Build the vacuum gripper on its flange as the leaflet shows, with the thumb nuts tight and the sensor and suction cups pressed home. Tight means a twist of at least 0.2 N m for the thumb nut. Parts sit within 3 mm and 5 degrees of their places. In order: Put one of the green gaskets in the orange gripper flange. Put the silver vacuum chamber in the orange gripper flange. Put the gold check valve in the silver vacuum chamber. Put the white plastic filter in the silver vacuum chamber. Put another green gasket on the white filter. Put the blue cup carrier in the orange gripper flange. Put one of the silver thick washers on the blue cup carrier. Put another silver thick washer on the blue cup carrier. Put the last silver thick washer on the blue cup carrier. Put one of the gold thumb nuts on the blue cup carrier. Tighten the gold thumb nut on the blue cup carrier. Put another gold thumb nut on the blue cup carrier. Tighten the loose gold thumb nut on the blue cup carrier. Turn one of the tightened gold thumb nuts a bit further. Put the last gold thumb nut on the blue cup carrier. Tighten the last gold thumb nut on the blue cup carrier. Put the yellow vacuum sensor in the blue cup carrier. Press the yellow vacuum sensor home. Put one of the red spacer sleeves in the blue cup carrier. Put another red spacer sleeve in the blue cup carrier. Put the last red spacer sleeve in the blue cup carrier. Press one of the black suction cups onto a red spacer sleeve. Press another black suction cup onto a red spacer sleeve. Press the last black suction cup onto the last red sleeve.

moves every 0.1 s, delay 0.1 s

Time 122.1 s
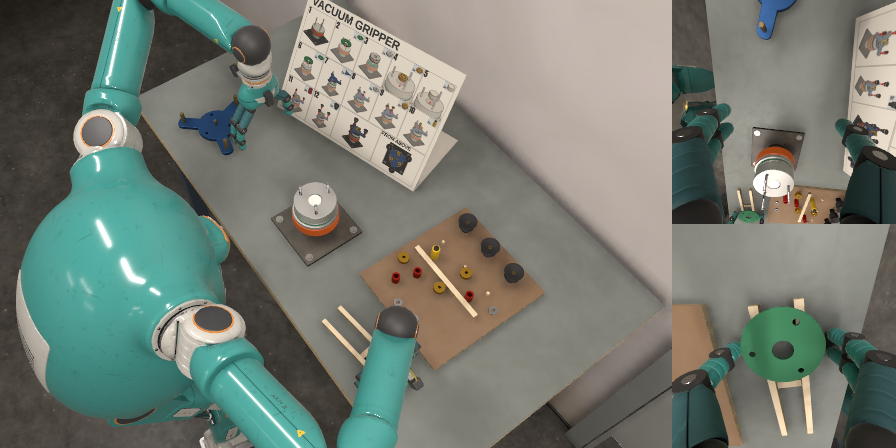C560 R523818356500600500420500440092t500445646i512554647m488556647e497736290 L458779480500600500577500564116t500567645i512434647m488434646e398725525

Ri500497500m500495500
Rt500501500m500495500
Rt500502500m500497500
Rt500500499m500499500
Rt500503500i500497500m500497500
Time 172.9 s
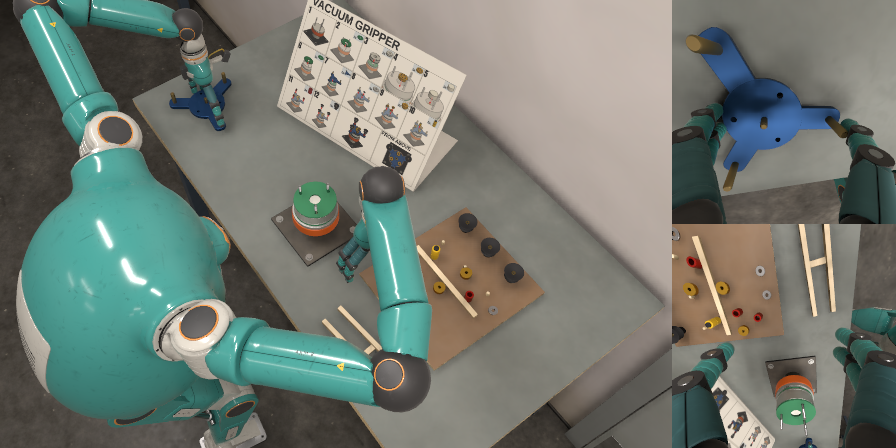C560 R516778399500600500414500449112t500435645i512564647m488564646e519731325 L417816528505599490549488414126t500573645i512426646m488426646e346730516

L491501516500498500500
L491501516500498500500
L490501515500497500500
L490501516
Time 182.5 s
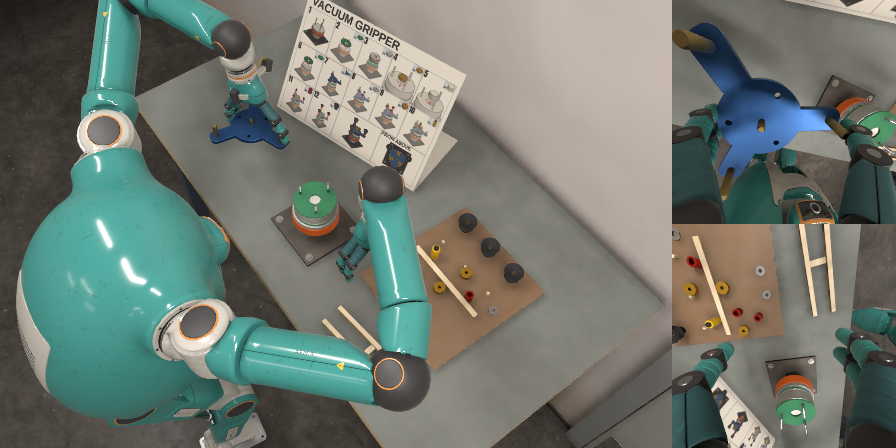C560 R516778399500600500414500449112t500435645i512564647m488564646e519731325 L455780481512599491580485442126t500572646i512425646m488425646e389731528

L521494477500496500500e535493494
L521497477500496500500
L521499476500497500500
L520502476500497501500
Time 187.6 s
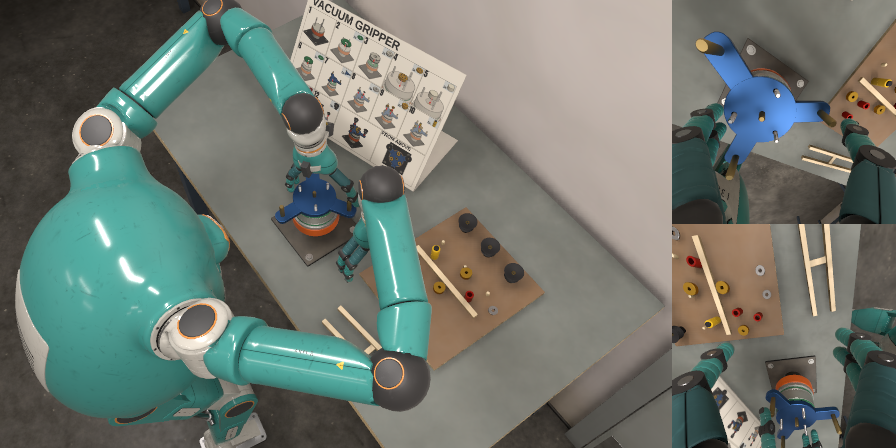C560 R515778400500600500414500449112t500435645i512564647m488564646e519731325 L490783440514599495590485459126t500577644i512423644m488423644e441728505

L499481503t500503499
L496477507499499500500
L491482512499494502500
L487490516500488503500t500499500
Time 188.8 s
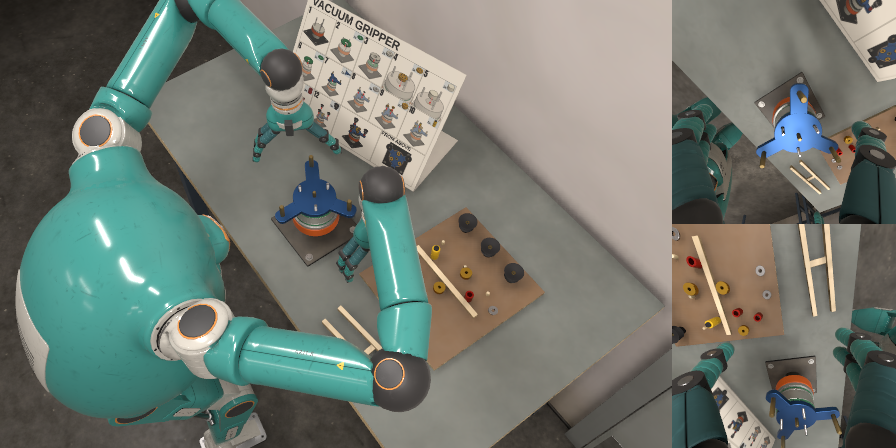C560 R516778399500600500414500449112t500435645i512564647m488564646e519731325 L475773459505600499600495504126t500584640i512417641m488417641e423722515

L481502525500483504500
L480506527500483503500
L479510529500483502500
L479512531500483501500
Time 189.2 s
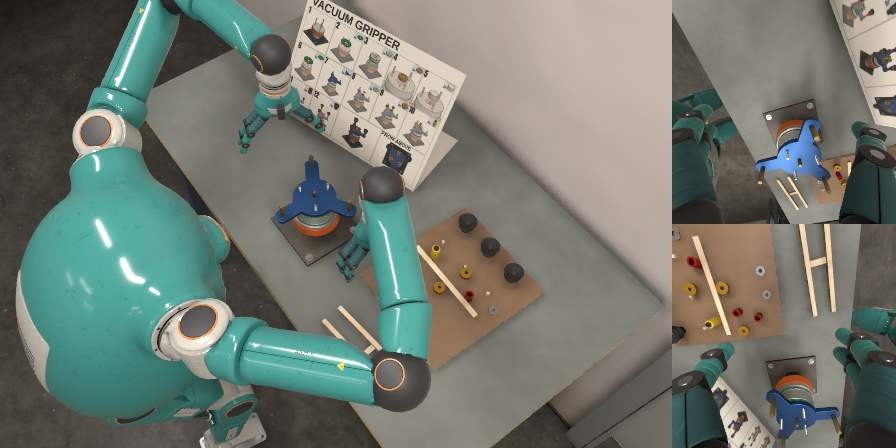C560 R516778399500600500414500449112t500435645i512564647m488564646e519731325 L467774470500600500596500529126t500584640i512417641m488417641e413723521

L480512529500484500500
L483511525500486500500
L486509520500489500500e476502504
L490506514501492500500
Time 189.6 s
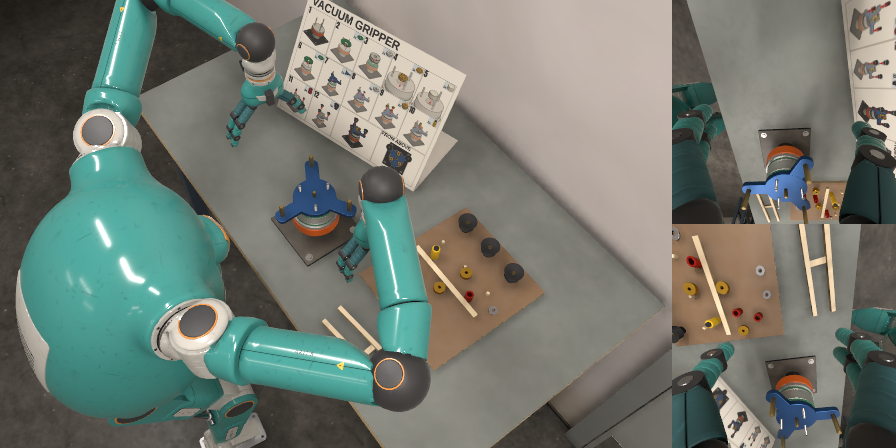C560 R515778399500600500414500449112t500435645i512564647m488564646e519731325 L459779482500600499586501551126t500584640i512417641m488417641e398726526

L495503507
L498502502500499501500
hold
hold
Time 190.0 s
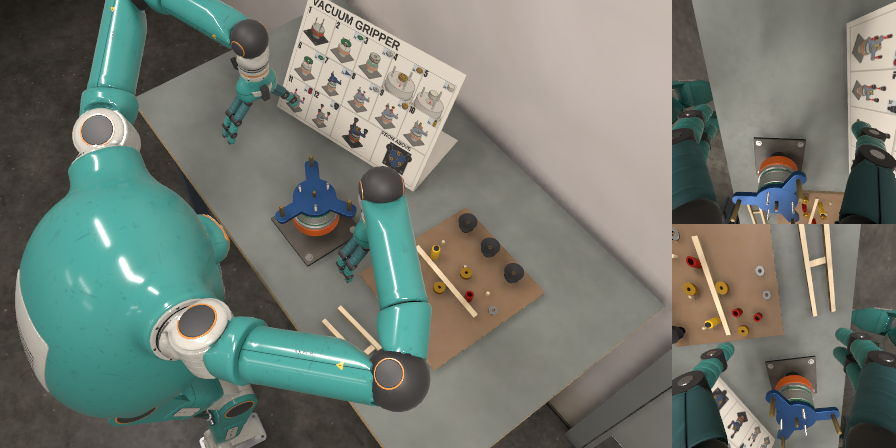C560 R515778399500600500414500449112t500435645i512564647m488564646e519730325 L456781486499600500582501557126t500584640i512417641m488417641e393726526

hold
Rt500499501i500502500m500502500
Rt500495501i500505500m500505500
Rt500493501i500508500m500508500
Rt500493500i500508500m500508500
Rt500495499
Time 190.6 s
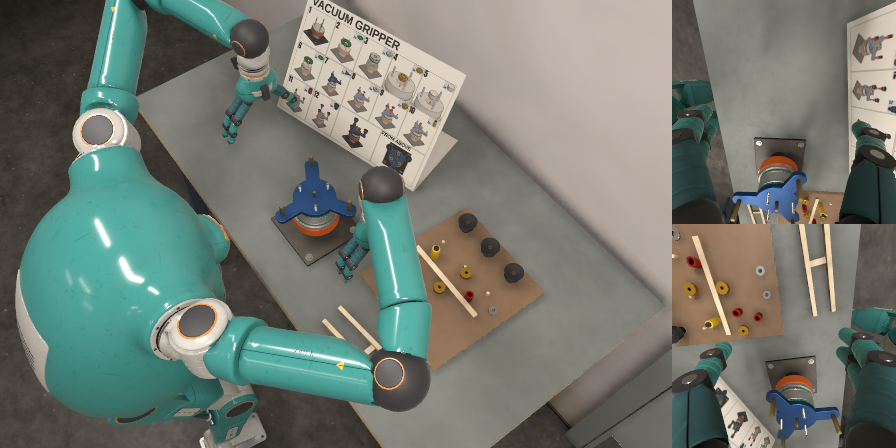C560 R516778399500600500414500449122t500430646i512569647m488569646e519730325 L456781486499600500582501557126t500584640i512417641m488417641e394726526

hold
Rt500498500
hold
Rt500505500i500495500m500495500
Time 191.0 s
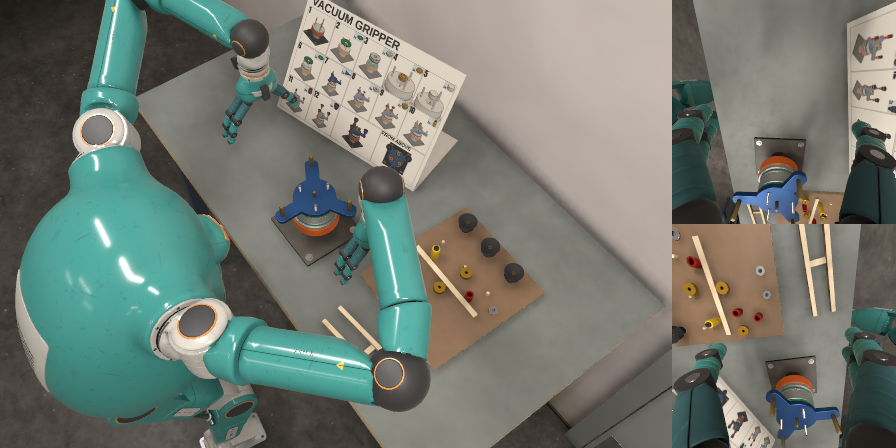C560 R516778399500600500414500449126t500425645i512574646m488574646e519730325 L456781486499600500582501557126t500584640i512417641m488417641e394726526

R501503499500496500500t500513500i500488500m500487500
R502505499500491500500i500488500m500488500
R504507499500487500500t500510500i500489500m500488500
R505509499500484500500t500507500i500489500m500488500
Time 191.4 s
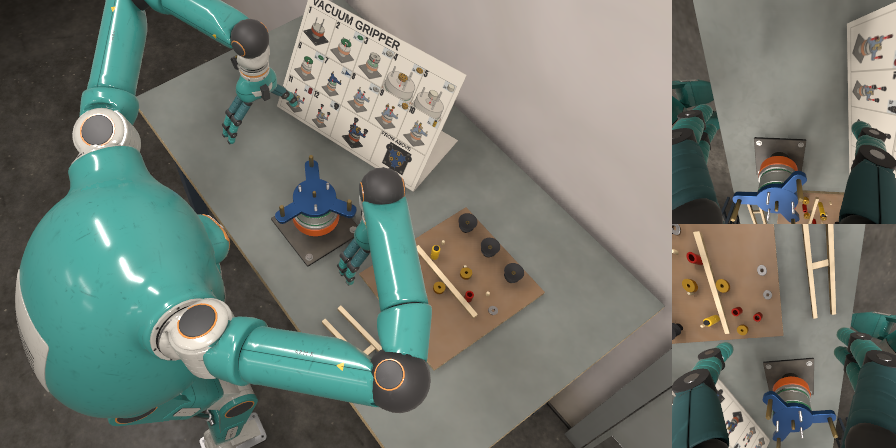C560 R516779399500600500417500444111t500435646i512563647m488563647e519731325 L456781486499600500582501557126t500584640i512417641m488417641e394726526

R504510499500482500500t500506500i500489500m500488500
R504509499500482500500t500505500i500489500m500488500
R504509498500483500500t500506499i500489498m500488496
R504510498500483500500t500507500i500489494m500488492
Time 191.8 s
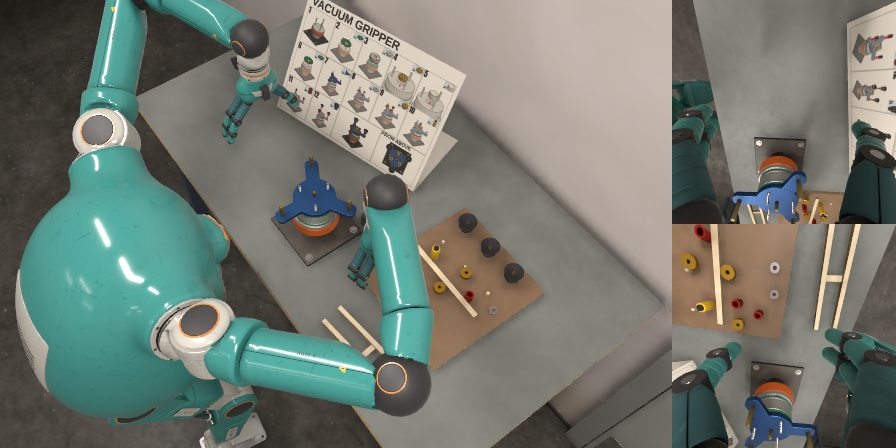C560 R518783399500600500434500425090t500443646i512551647m488550647e520734324 L456781486499600500582501557126t500584640i512417641m488417641e394726526

R504510498500482500500t500508500i500488489m500487486
R505509498500482500500t500509499i500487486m500488488
R505510498500483500500t500509495i500489490m500489492
R504510498500483500500t500510491i500490494m500497496
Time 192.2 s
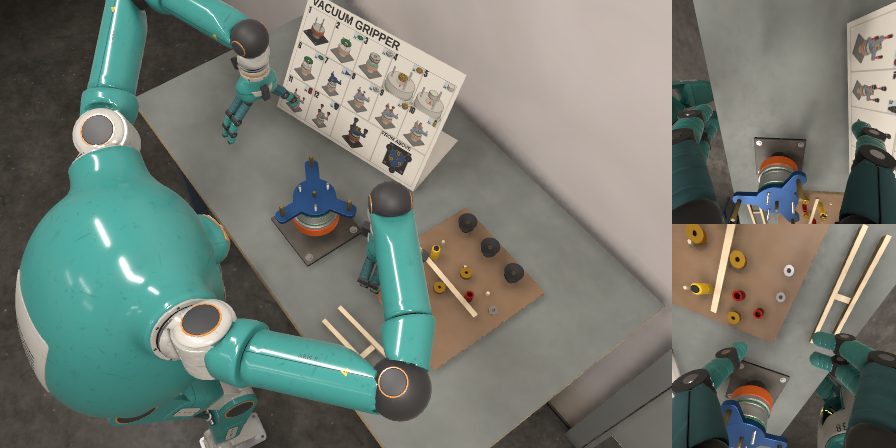C560 R519787398500600500456500410065t500452645i512535637m488533634e520736323 L456781486499600500582501557126t500584640i512417641m488417641e394726526

R504510498500483500500t500510488i500497498m500498499
R505509499500483500500t500512488i500496499m500497499
R505509499500482500500t500510492
R504509498500482500500t500507496m500497500
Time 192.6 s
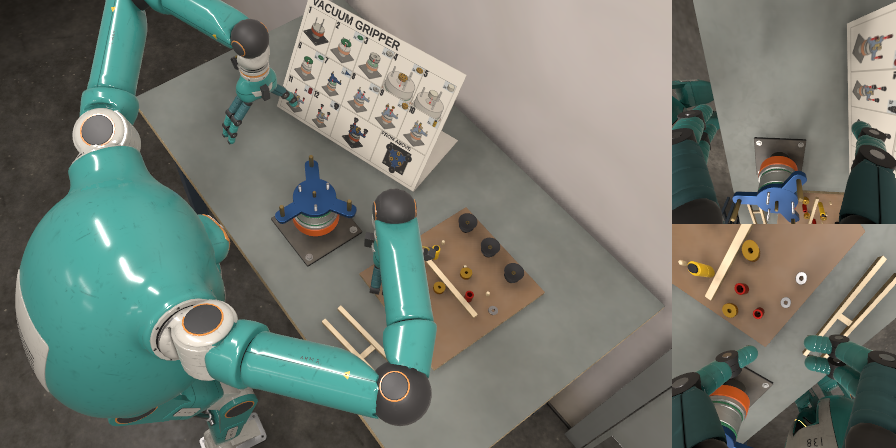C560 R521791397500600500477500403047t500464635i512527631m488528631e520739322 L456781486499600500582501557126t500584640i512417641m488417641e394726526

R504509498501483500500t500497504i500498500m500498500e499501497
R504510498501483500500t500501502i500493498m500493498
R504510499500482500500t500501499i500499500m500499500 L500500500
R504509499500482500500t500506495i500501499m500501499
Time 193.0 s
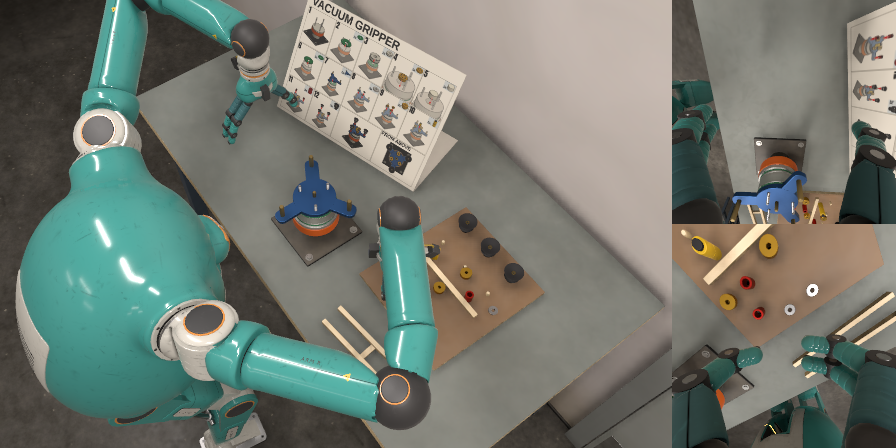C560 R523795396499600500507501400038t500469632i512524630m488524630e520740321 L456781486499600500582501557126t500584640i512417641m488417641e394727526

R504509499500483500500t500503498i500503501m500503501
R504508498500483500500
R503508499500483500500
R503508499500483499500
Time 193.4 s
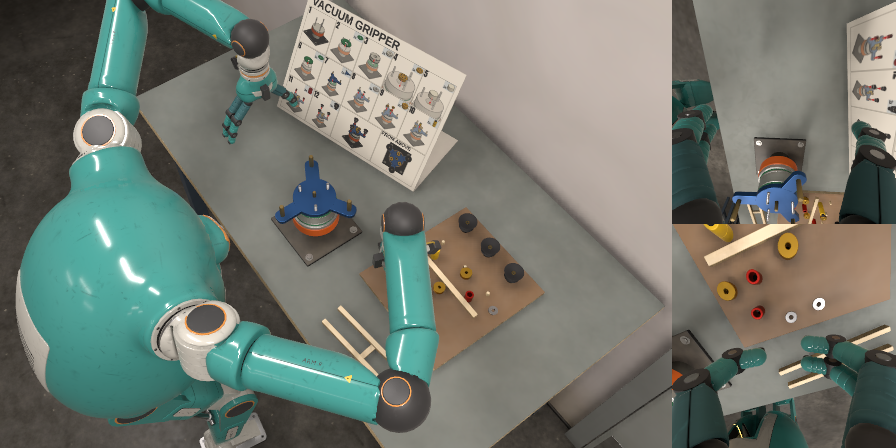C560 R525799395499600500530500405033t500474629i512524630m488524630e520743321 L456781486499600500582501557126t500584640i512417641m488417641e394727526

R503509499500483499500
R504512498500484500500
R506523498500487500500
R507532498500491500500
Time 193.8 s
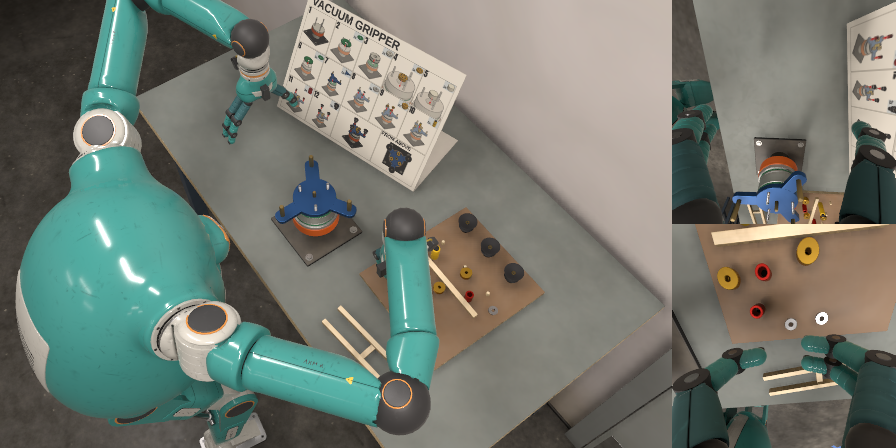C560 R526803395500600500553500415034t500474629i512525631m488525630e521745320 L456781486499600500582501557126t500584640i512417641m488417641e394727526

R506530498500494500500
R504522498500496500500
R501512499
hold
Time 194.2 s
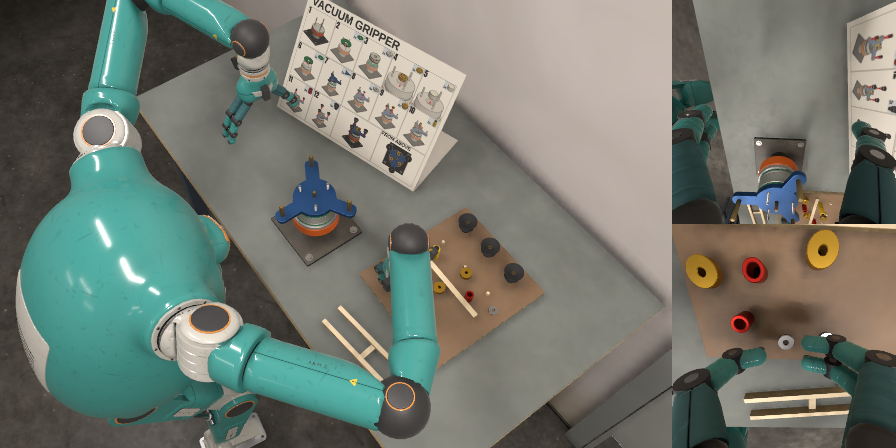C560 R529815394499600500564500423034t500474629i512525631m488525630e521750320 L456781486499600500582501557126t500584640i512417641m488417641e394727526

R500500500
hold
R500501500e499496499
R500505499
R500508499501499500500
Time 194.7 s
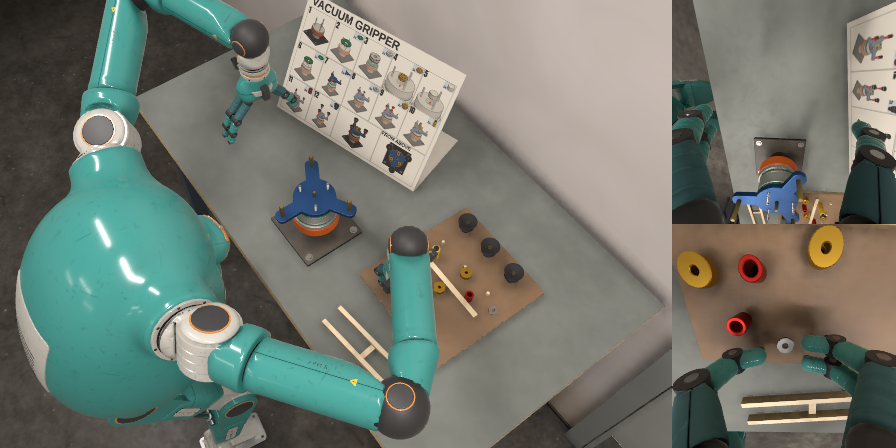C560 R529816394500600500564500423034t500474629i512525631m488525630e521750320 L456781486499600500582501557126t500584640i512417641m488417641e394726526

R499510499
R500505500
R500503500
hold
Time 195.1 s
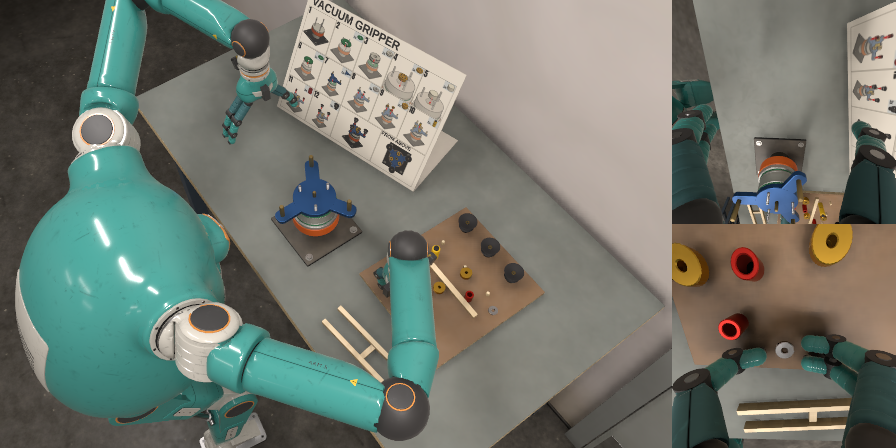C560 R529819393499600500565501424034t500474629i512525631m488525630e521751320 L456781486499600500582501557126t500584640i512417641m488417641e394726526

hold
Rt500506500i500495500m500495500
hold
Ri500495500m500495500
Ri500495500m500495500
